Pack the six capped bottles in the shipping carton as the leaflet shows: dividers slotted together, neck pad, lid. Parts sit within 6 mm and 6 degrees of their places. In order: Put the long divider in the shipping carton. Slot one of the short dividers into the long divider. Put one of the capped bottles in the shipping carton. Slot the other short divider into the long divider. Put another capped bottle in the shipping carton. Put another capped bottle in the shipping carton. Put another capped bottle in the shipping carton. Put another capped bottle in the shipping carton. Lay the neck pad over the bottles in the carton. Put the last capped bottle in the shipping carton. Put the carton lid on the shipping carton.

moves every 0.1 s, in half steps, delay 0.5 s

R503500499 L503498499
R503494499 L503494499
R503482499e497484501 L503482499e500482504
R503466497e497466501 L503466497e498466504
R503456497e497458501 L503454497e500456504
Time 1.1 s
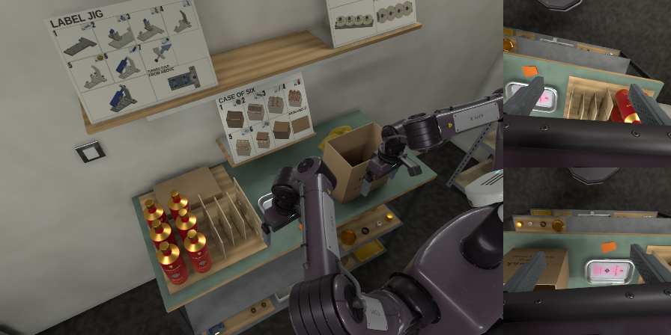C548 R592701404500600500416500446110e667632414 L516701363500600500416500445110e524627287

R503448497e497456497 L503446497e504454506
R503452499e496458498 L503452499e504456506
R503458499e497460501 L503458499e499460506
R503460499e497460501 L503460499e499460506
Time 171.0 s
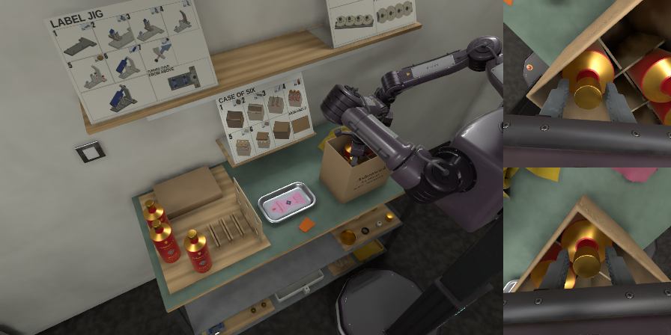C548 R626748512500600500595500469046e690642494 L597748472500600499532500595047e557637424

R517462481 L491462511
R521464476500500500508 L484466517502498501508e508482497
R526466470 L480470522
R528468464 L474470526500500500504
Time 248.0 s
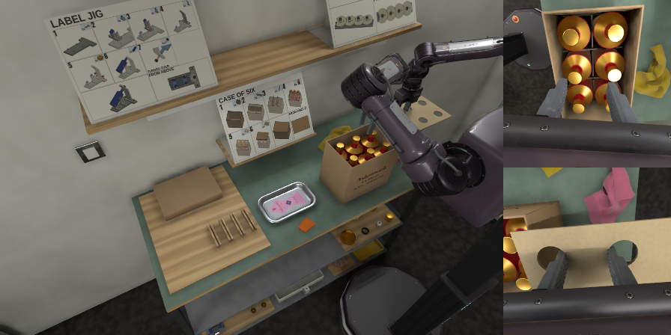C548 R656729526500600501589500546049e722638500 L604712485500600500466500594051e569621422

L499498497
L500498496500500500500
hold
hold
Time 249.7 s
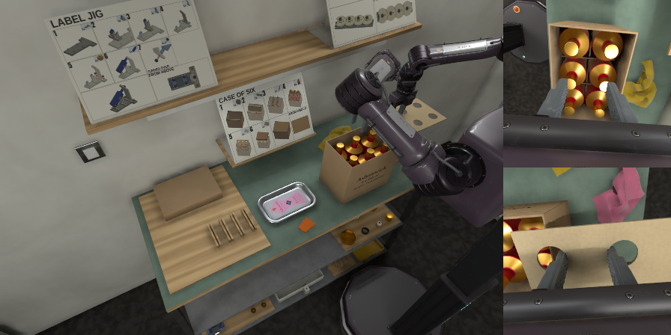C548 R648730523500600501589500546049e716639500 L595709482503600501455501589050e563621415

R456504477 L460510477502500496500
R456504475 L460510477502500494500
R456504475 L459508478504500495500
R456502477 L461508479503500497500
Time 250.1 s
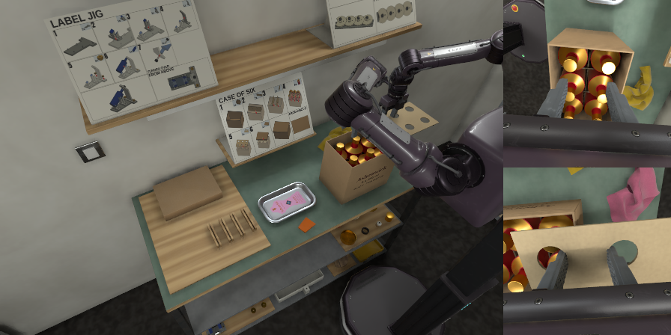C548 R638731518500600501589499546049e707640500 L585711478507600503455500589050e556623406

R456500477 L466506479502500496500
R458502476 L469504480502500496500
R460504477 L474504485502500496500
R461504479 L481502490
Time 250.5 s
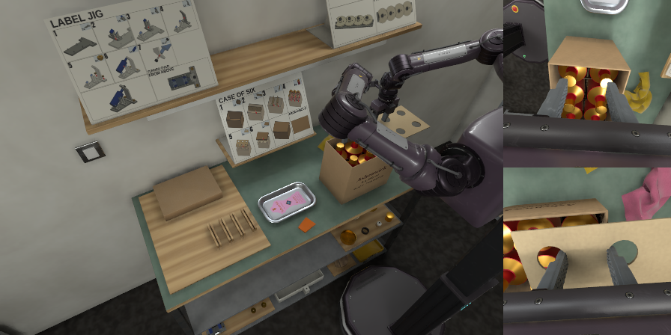C548 R628732513500600501589499546049e697638498 L576713473511599505455501589050e551626398

R465504481 L488500493
R469506480 L495500496500500500500e495514502
R471506481
R475506483
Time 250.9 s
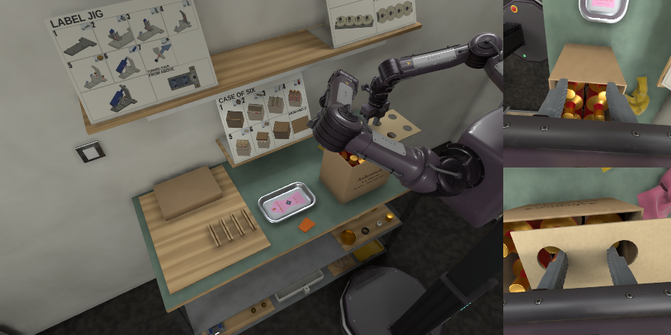C548 R617733507500600501589499546049e687640495 L567715468514599507455500589050e547629390

R478508484
R481510488 L503498497
R483510489
R483510489
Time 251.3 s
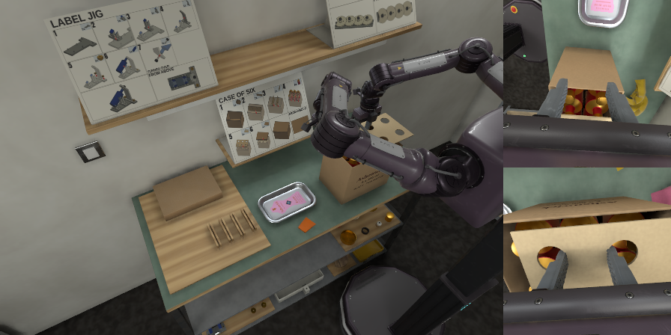C548 R608735503500600501589499546049e679642492 L563716467516598508455500589050e546631388

R485508489500502500500
R487506490
R489506491500500500500
R492504492
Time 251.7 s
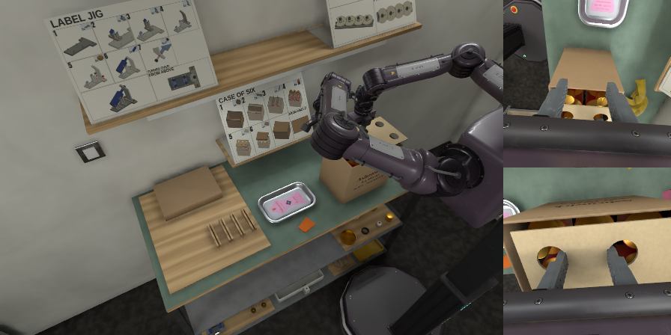C548 R602737500500600501589499546049e673644488 L563716467516598508455500589050e546632388

R496500494
hold
R503500499
hold
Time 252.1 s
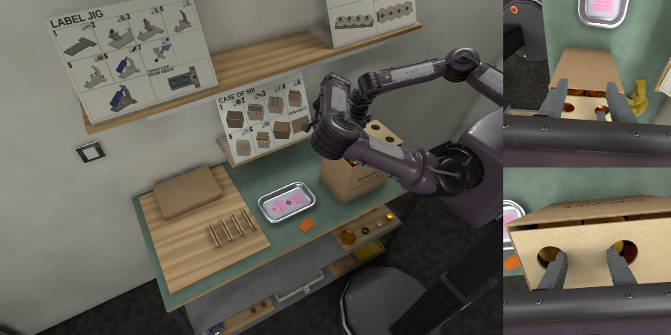C548 R598739498500600501589499545049e668647486 L563716467516598507455500589050e546632388

hold
hold
hold
hold
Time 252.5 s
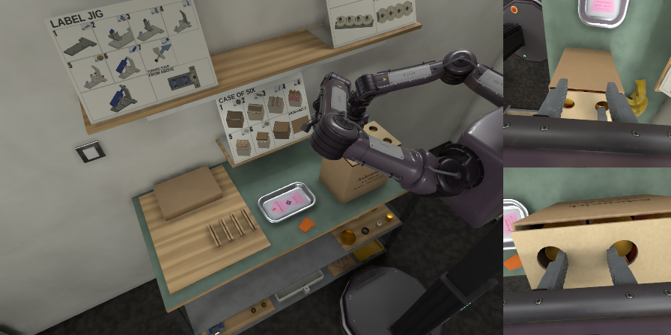C548 R596740497500600501589499545049e666648484 L563716467516598508455500589050e546632388

hold
hold
R505498498
R509498499 L506496501
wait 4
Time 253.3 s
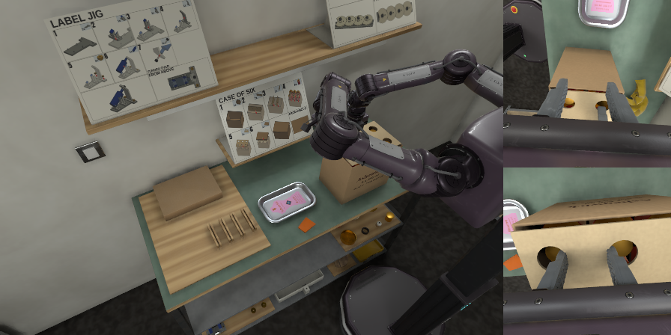C548 R596740497500600501589499545049e666648484 L563716467516598507455500589050e546632388

hold
hold
hold
R506500501 L504498500
hold
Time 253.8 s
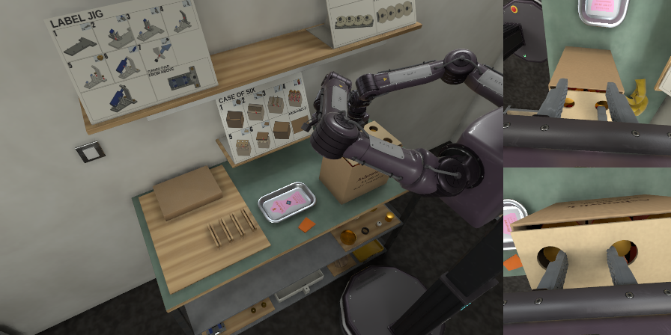C548 R596740497500600501589499545049e667648485 L563715467516598507455500589050e546632388

R507502499
R505502498
R505502498
R503504497
R503504497
R503504497
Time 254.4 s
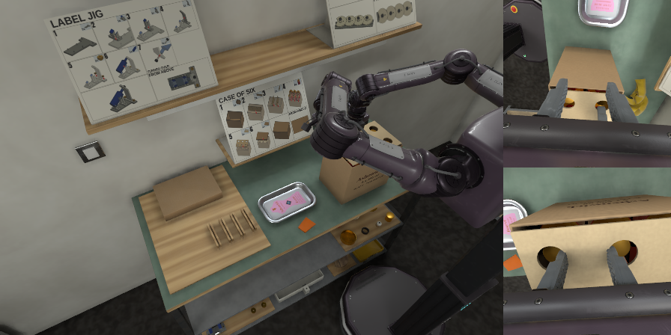C548 R596740497500600501589499545049e667648485 L563715467516598507455500589050e546632388

R504504500
hold
R505498498
hold
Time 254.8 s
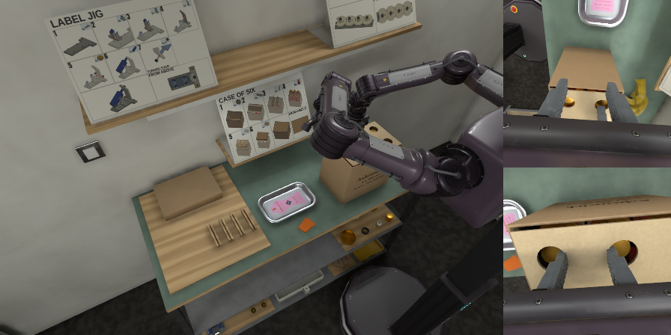C548 R597741497500600501589499545049e667648485 L563715467516598507455500589050e546632388

hold
hold
hold
hold
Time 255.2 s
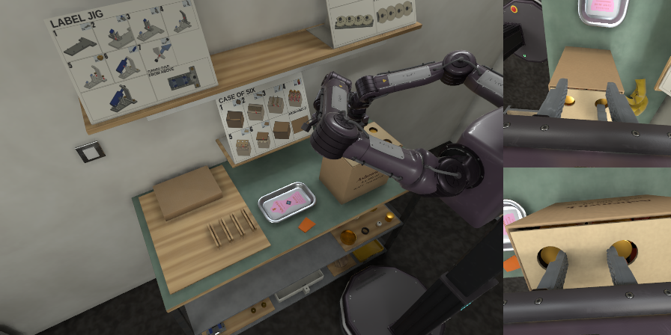C548 R597742497500600501589499545049e667649485 L563715467516598508455500589050e546632388

R503498497500500500514
R503498499500500500508
hold
hold
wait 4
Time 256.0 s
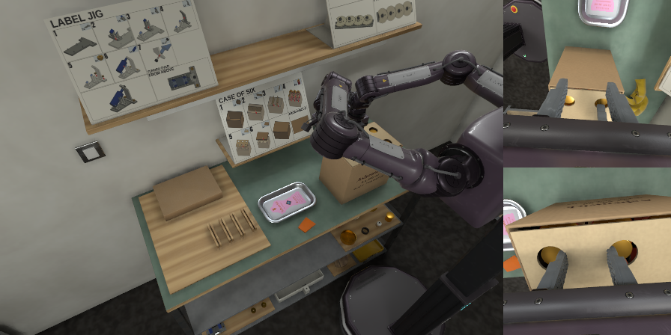C548 R596742497500600501589499545049e667649485 L563715467516598507455500589050e546632388

R505496498
R505492498
R505486498
R505480498
R506474501
R508470501502496501503
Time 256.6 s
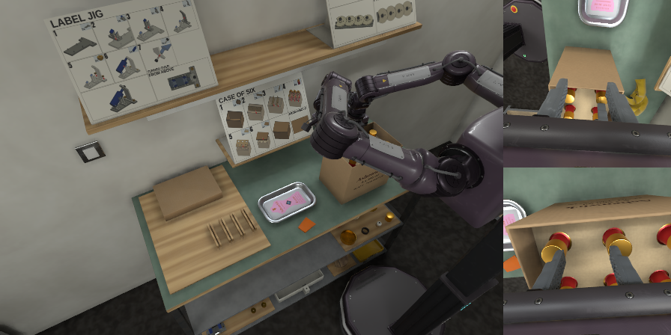C548 R596742497501600501589499545057e667649485 L563715467516598507455500589050e546632388

R512472503503492499500
R517472507504490500497
R523478512505486498500
R528484516508480497492 L504498500500500500503
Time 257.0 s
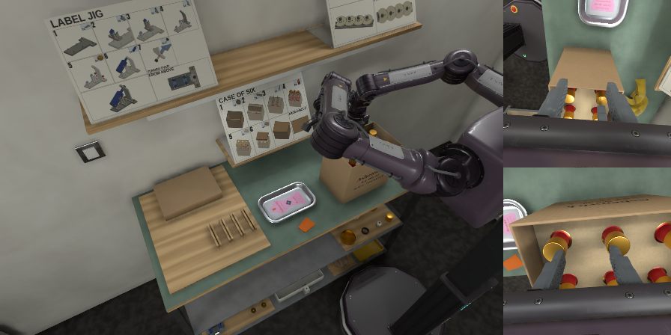C548 R597739497500600501589499545057e667647485 L563715467516598507455500589050e546632388

R533488520510476498500 L504498502502500501500
R535490526510474498491 L503500503
R537492526510472498500 L506500507503500503500
R537492526512472497500 L507500509505500504494
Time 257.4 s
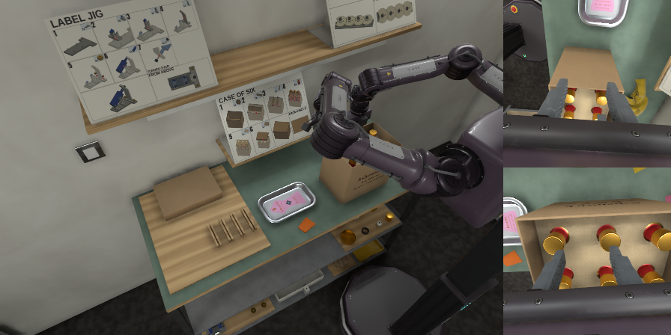C548 R598733498501600503587498550060e669643485 L563715467516598508455500589050e546632388

R538492527512472497500 L507502514507500505500
R537492526510470498500 L506502518508500506493
R535490526510470498500 L507502520510500507500
R537490525512472497496 L508502523512498507500
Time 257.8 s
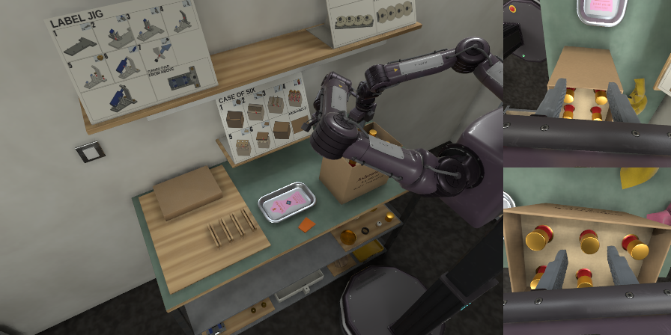C548 R604730504502600510577493564051e674638487 L563716468515598508455500589053e546632388

R536492524512472497500 L507502525511498509500
R536490524512472498495 L508502523511500509500
R535490526510472498505 L507504525512500507500
R535490526510472496500e526480500 L508502527512500507500
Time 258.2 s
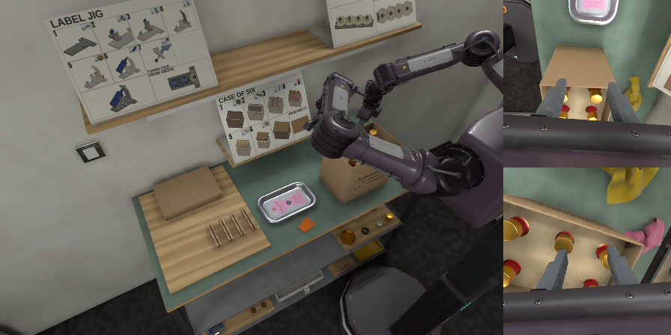C548 R612729510500598518560485579051e681634490 L564716471512598513455494589053e546632389

R535492526512472497500 L507502525512500507503
R535490526512472498500 L505502524512498507497
R536492524510472498500 L508502523509498508500
R536492524510472498496 L510502524509500508496
